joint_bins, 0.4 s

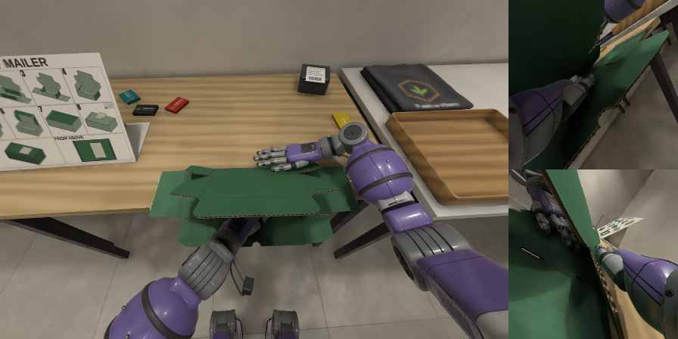R joints 57 24 -21 74 86 -81 -78, 508 -97 761, 0 35 -94, 5 93 35, 26, tips 49 107 72, 27 143 97, 4 153 102, -18 145 98. L joints 11 21 -38 126 -16 -45 23, 355 4 734, 31 -15 -94, -84 42 -34, 31, tips 56 -104 74, 26 -144 94, 5 -155 100, -18 -145 97. Torso joints 393. Base. Head 0 55. Camera 170 0 1261, 57 0 -82, 0 -100 0

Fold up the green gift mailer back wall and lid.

128 128 128 127 128 128 128 98 132 125 129 128 128 128 128 128 128 128 128 128 128 128 128 128 128 128 128 41 128 128 128 129 128 129 127 129 129 128 128 128 128 128 128 128 128 128
